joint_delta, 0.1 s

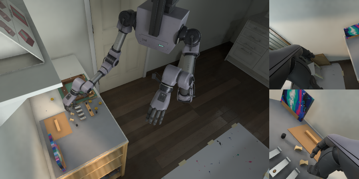R joints 12 12 71 1 -43 16, 551 -400 62, 6 -2 -100, 96 -26 6, 10, tips 15 29 125, 22 64 125, 5 43 74, -11 40 66, -27 37 59. L joints 35 16 118 -162 115 -172, 520 209 436, 0 0 -100, -100 0 0, 96, tips 15 12 123, 26 -105 124, 5 -106 125, -16 -106 122, -40 -102 103. Torso joints 709. Base. Camera 1032 306 1142, -63 -26 -73, -46 88 8

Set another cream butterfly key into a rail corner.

R514492461489525503501t500500500i500500501m500500500r500500500l500500500 B500500500
